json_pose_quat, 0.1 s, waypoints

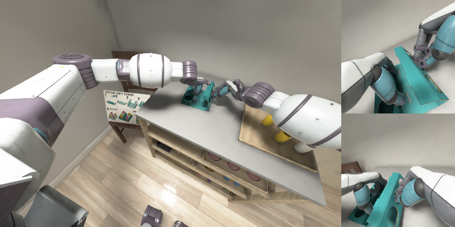R 783 -14 902, 2 67 -74, 100 -3 0, 0, tips 20 50 153, 25 63 155, 9 55 80. L 785 72 863, -1 -14 -99, -100 4 0, 50, tips 21 -11 153, 22 -107 155, 9 -54 91. Base. Head 22 52. Camera 208 28 1377, 57 23 -79, 38 -93 0
{"right": {"position": [0.783, -0.014, 0.902], "rotation": [0.250, -0.671, -0.650, -0.255], "gripper": 0.000, "thumb": [0.020, 0.050, 0.153], "index": [0.025, 0.063, 0.155], "middle": [0.009, 0.055, 0.080]}, "left": {"position": [0.785, 0.072, 0.863], "rotation": [0.052, 0.692, -0.718, 0.048], "gripper": 0.050, "thumb": [0.021, -0.011, 0.153], "index": [0.022, -0.107, 0.155], "middle": [0.009, -0.054, 0.091]}, "base": [0.000, 0.000, 0.000], "head": [0.385, 0.909]}

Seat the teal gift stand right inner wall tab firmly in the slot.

{"right": {"position": [0.784, -0.015, 0.902], "rotation": [0.251, -0.671, -0.649, -0.255], "thumb": [0.024, 0.073, 0.144], "index": [0.030, 0.040, 0.145]}, "left": {"position": [0.785, 0.072, 0.860], "rotation": [0.051, 0.692, -0.718, 0.050], "gripper": 0.051, "thumb": [0.021, -0.009, 0.153]}, "head": [0.383, 0.907]}
